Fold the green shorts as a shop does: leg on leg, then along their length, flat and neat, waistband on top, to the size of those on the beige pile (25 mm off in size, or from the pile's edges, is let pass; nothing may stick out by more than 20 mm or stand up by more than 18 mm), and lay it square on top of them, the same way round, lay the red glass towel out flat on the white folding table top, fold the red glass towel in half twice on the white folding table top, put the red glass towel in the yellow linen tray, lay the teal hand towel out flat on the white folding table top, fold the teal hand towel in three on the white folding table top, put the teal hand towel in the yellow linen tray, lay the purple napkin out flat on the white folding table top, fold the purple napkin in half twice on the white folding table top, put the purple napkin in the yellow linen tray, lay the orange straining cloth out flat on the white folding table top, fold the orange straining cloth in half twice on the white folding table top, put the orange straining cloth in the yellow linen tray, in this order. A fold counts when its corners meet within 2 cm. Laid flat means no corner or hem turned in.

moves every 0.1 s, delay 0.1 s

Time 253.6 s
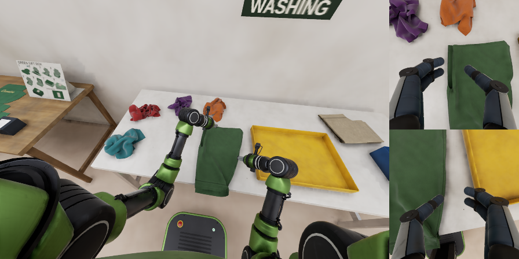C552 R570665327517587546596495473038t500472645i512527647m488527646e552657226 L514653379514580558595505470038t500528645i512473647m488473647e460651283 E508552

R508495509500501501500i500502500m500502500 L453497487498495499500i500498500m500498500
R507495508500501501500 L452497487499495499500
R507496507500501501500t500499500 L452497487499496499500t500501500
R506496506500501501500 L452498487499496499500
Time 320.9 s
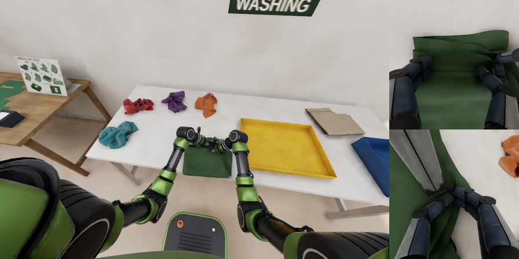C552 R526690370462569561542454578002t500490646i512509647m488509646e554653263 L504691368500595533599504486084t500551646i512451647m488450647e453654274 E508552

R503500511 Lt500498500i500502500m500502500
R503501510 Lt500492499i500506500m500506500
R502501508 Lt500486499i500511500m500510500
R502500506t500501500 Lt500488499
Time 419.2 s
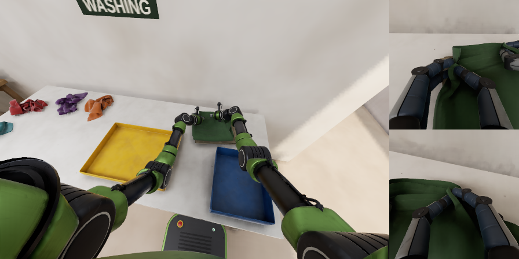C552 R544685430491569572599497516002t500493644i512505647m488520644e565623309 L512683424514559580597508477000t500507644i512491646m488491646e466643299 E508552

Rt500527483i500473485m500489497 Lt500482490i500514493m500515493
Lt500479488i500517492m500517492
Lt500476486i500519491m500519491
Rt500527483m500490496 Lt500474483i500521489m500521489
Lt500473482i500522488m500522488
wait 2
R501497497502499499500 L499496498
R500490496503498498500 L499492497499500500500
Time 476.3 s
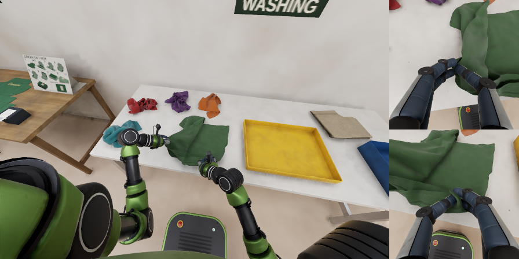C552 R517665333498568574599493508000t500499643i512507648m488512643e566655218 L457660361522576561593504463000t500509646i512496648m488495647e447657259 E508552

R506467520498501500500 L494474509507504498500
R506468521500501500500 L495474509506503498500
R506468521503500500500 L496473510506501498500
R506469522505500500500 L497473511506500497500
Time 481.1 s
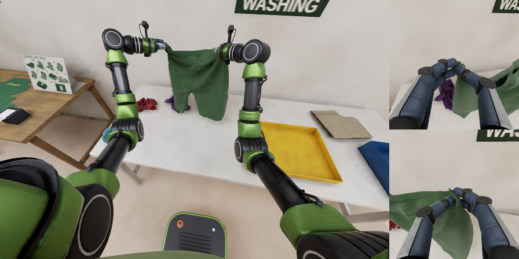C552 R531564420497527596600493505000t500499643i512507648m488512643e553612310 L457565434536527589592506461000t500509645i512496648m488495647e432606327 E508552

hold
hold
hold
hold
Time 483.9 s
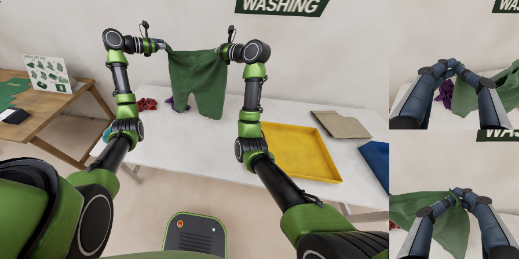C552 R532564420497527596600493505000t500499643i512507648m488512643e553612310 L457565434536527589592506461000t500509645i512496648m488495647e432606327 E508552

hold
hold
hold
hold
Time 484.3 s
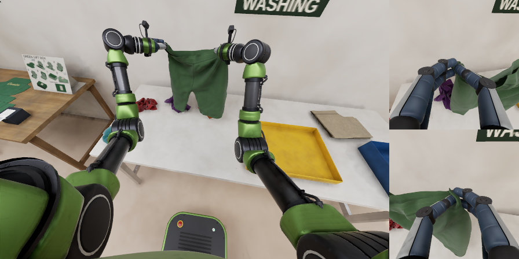C552 R532564420497527596600493505000t500499643i512507648m488512643e553612310 L457565434536527589592506461000t500509645i512496648m488495647e432606327 E508552

L501498498499498499500
L500499498497495498500
R501499499 L500499498494491496500
L500499498492488495500
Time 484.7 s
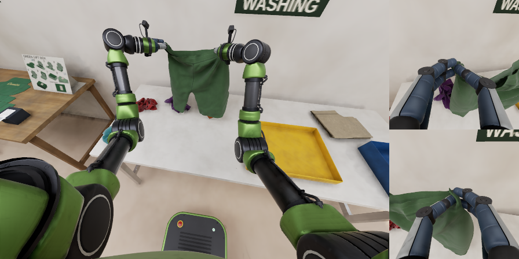C552 R532564420497527596600493505000t500499643i512507648m488512643e553612310 L457565434535528589593505463000t500509645i512496648m488495647e432606327 E508552

R502500499 L500499499491486494500
L500498499491485494500
L500499499491485493500
R501499499 L499498499491485493500
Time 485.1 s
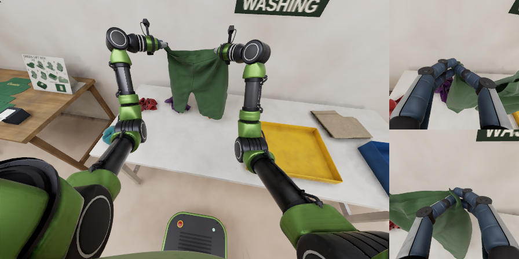C552 R532565421497527596600493505000t500499643i512507648m488512643e553612310 L456565434523536591597495477000t500509645i512496648m488495647e435607327 E508552

R501499499 L499499500490485493500
R501499499 L499499500490485494500
R501500499 L499499500491485494500
L500499500491485494500
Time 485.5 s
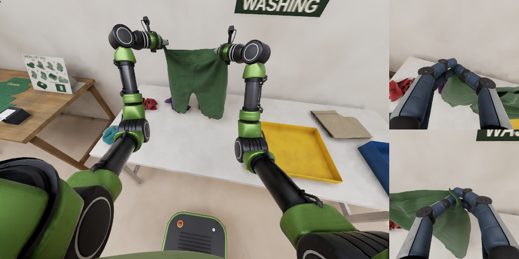C552 R532565421497527596600493505000t500499643i512507648m488512643e553612310 L455566435510545589599485496000t500508645i512497648m488495647e438607328 E508552

R501500499 L500499500491485493500
R501500499 L499499500491485493500
L499498500491485494500
R501500499 L499498500490485494500
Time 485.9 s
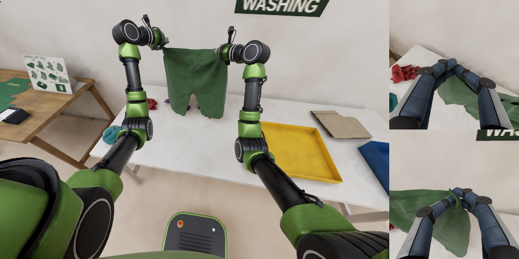C552 R532565421497527596600493505000t500499643i512507648m488512643e553612310 L454566435498555584596478516000t500508645i512497648m488495647e442605329 E508552

L499498500490485494500t500483492i500516492m500513494
L499499499491485494500t500484492m500512494
R501500499 L499499500491485494500t500483492m500513494
L498499500491485493500t500484492m500512494
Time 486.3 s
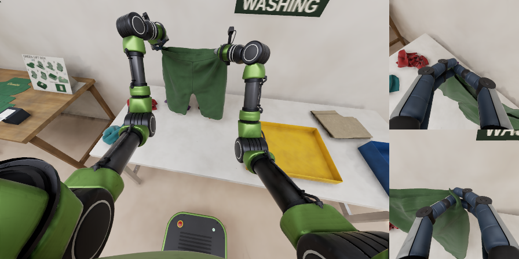C552 R532566421497527596600493505000t500499643i512507648m488512643e553613309 L454566435489565575590474536000t500508645i512497648m488495647e445600331 E508552

R501500499 L498498500491486493500t500485493i500515493
L499499500491486494500
L499499500492488495500
L499499499494490496500t500483492i500516492m500513494
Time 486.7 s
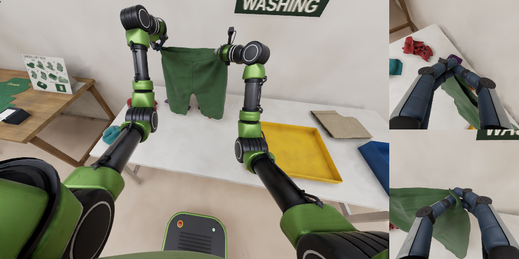C552 R532566422497527596600493505000t500499643i512507648m488512643e553613309 L453567436482574564579472554000t500508645i512497648m488495647e448595333 E508552

R501499498 Lt500485492i500515492m500512494
hold
Lt500485493
L501498498500500500500
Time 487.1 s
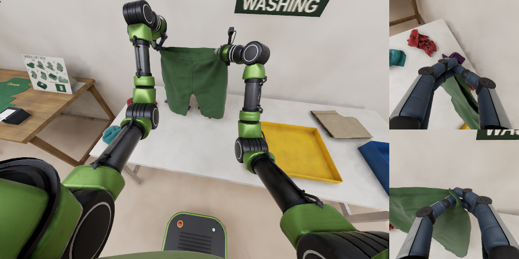C552 R534568425498527596600493504000t500499643i512507648m488512643e553615313 L454569440480578559574473561000t500508645i512497648m488495647e450594339 E508552

hold
hold
hold
hold
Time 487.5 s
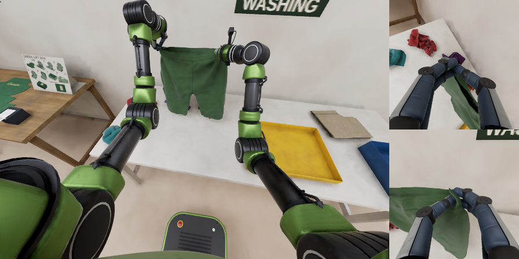C552 R532566422497527596600493505000t500499643i512507648m488512643e553613309 L452567436480579558573473562000t500508645i512497648m488496647e449592334 E508552

hold
hold
hold
hold
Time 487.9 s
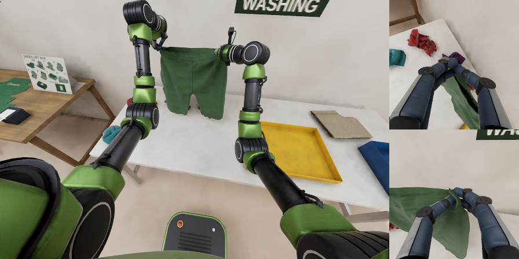C552 R532566422497527596600493505000t500499643i512507648m488512643e553613309 L452567436480579558573473562000t500508645i512497648m488496647e449592334 E508552

hold
hold
hold
hold
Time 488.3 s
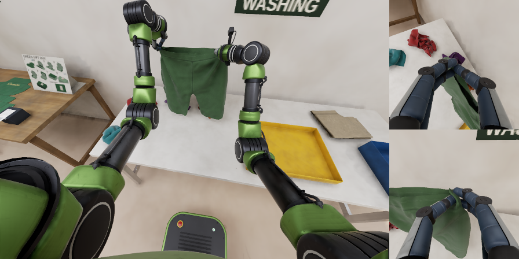C552 R532566422497527596600493505000t500499643i512507648m488512643e553613309 L452567436480579558573473562000t500508645i512497648m488496647e449592334 E508552

hold
hold
hold
hold
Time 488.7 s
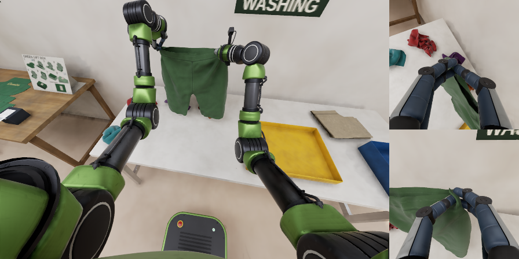C552 R532566422497527596600493505000t500499643i512507648m488512643e553613309 L452567436480579558573473562000t500508645i512497648m488496647e449592334 E508552

hold
hold
hold
hold
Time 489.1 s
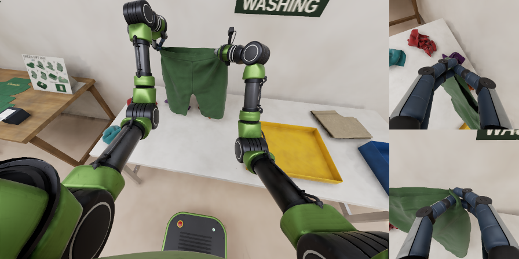C552 R532566422497527596600493505000t500499643i512507648m488512643e553613309 L452567436480579558573473562000t500508645i512497648m488496647e449592334 E508552

hold
hold
hold
hold
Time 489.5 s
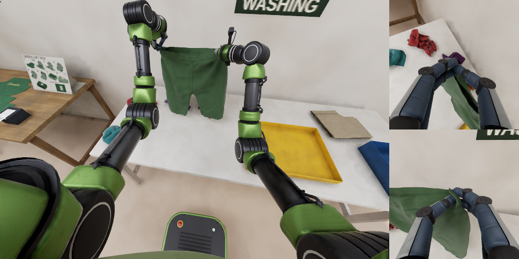C552 R532566422497527596600493505000t500499643i512507648m488512643e553613309 L452567436480579558573473562000t500508645i512497648m488496647e449592334 E508552

hold
hold
hold
hold
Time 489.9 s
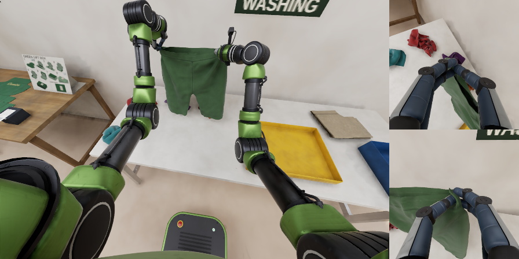C552 R532566422497527596600493505000t500499643i512507648m488512643e553613309 L452567436480579558573473562000t500508645i512497648m488496647e449592334 E508552

hold
hold
hold
hold
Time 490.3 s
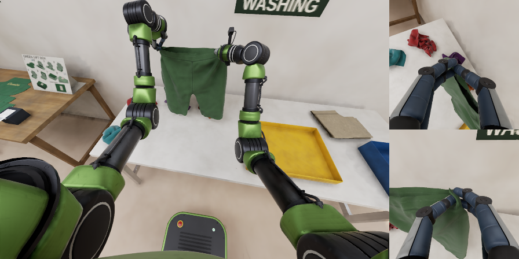C552 R532566422497527596600493505000t500499643i512507648m488512643e553613309 L452567436480579558573473562000t500508645i512497648m488496647e449592334 E508552

hold
hold
hold
hold
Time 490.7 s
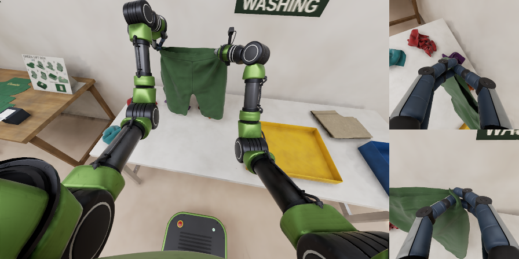C552 R532566422497527596600493505000t500499643i512507648m488512643e553613309 L452567436480579558573473562000t500508645i512497648m488496647e449592334 E508552

hold
hold
hold
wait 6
R501499499 L501499499
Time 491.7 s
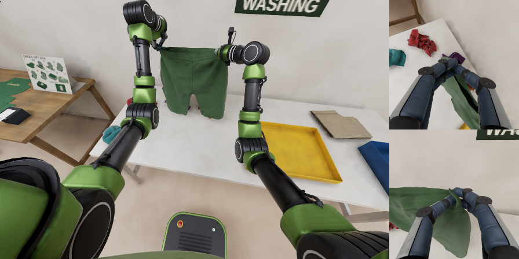C552 R532566422497527596600493505000t500499643i512507648m488512643e553613309 L452567436480579558573473562000t500508645i512497648m488496647e449592334 E508552

R502499499 L502499499 B499502500
R504499500 L503499499 B499503500
R504498500 L504498499 B498504499
R505498500 L505498500 B497506499
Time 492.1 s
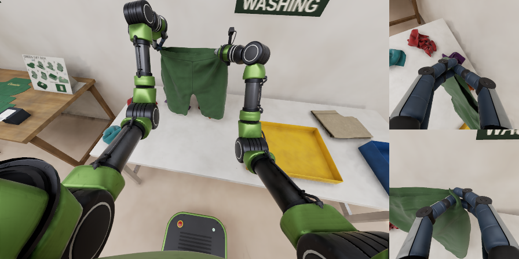C552 R532566422497527596600493505000t500499643i512507648m488512643e553613309 L453567436479579558573473562000t500508645i512497648m488496647e449592334 E508552

R507498501 L507498501 B497507499
R508498501 L507498501500499500500 B497508499
R510499502 L508499501 B496509499
R511500503 L511499502 B495511498
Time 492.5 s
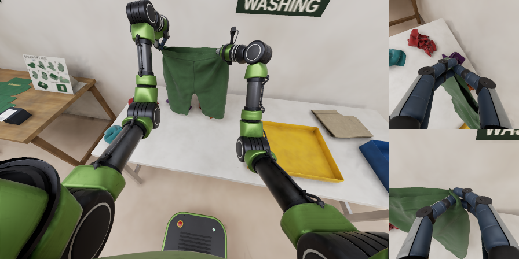C552 R534569430497527596600493505000t500499643i512507648m488512643e553615317 L454570444480579558573473562000t500508645i512497648m488496647e450594342 E508552

R512499503500499500500 L511498501 B495511498
R512498503 L513498502 B494512498
R514498503 L513499502 B494513498
R514499504 L514499503 B494514498
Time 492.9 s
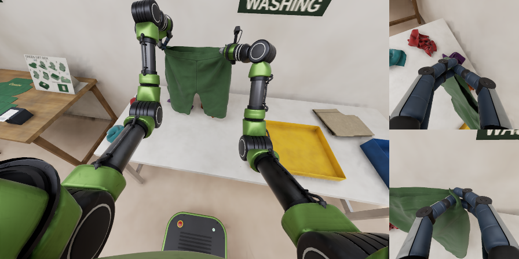C552 R544568424499527596600493503000t500499643i512507648m488512643e560612310 L464569440480579558574473561000t500508645i512497648m488496647e456591337 E508552

R515499505 L514498503 B494514498
R515499505 L515499504500499500500 B493514498
R516498505500499500500 L516499503 B493515498
R517498504 L516498503 B493515498
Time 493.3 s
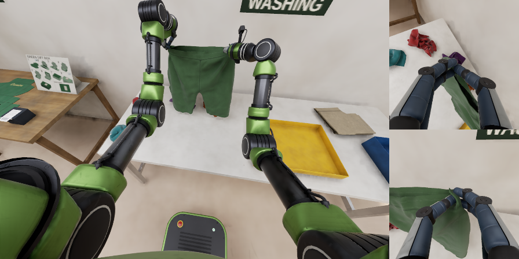C552 R546569431497528596600493505000t500499643i512507648m488512643e561612315 L466570444479579558573473563000t500508645i512497648m488496647e458591339 E508552

R516498504 L515498503 B493515498
R516499505 L515499503 B493515498
R516499505 L515499503501499500500 B493515498
R516499505 L515498504 B493515498
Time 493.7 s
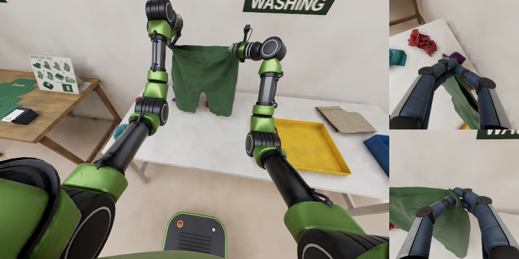C552 R551569432496528596600493506000t500499643i512507648m488512643e563610315 L471570446479579558573473563000t500508645i512497648m488496647e459589340 E508552

R515499505 L516498504 B494515498
R515498505501499500500 L515498503 B494514498
R514499505 L513499503 B494513498
R514498504 L513499503 B494513498
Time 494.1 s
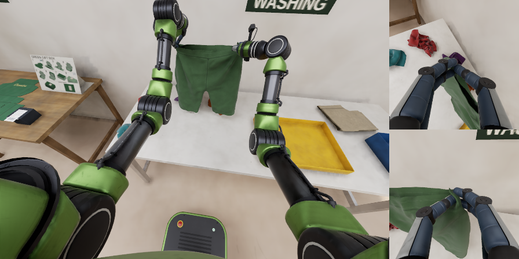C552 R558566433495527596600493507000t500499643i512507648m488512643e569605314 L478567445478578558572473564000t500508645i512497648m488496647e465584337 E508552

R513498503 L513498502500499500500 B495512498
R512498503 L511498502 B495511498
R511499503 L510498502 B495510499
R510499502 L510499501 B496509499
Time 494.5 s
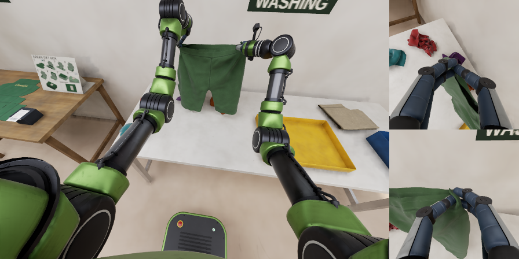C552 R560567438494527596599493508000t500499643i512507648m488512643e570604318 L480568450477579557571473565000t500508645i512497648m488496647e466583340 E508552

R508499502500499500500 L508499501 B497508499
R507499502 L507499501 B497507499
R506499501 L506499501 B497505499
R504498500 L504498499 B498504499
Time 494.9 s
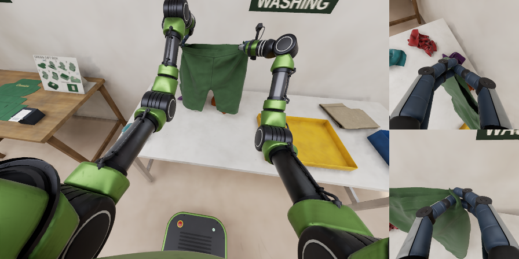C552 R566571438494527596599493508000t500499643i512507648m488512643e574606317 L486572450478579557571473565000t500508645i512497648m488496647e470584339 E508552

R504498499 L503498498
B500501500
hold
hold
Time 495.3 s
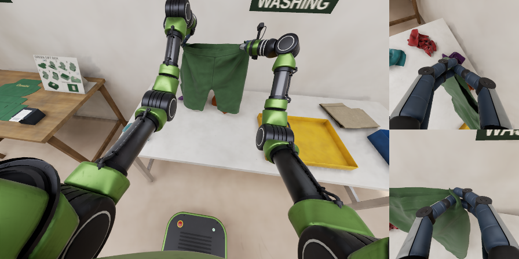C552 R569566439494527596599493508000t500499643i512507648m488512643e576600318 L488567450478579558571473565000t500508645i512497648m488496647e472579339 E508552

hold
hold
hold
hold
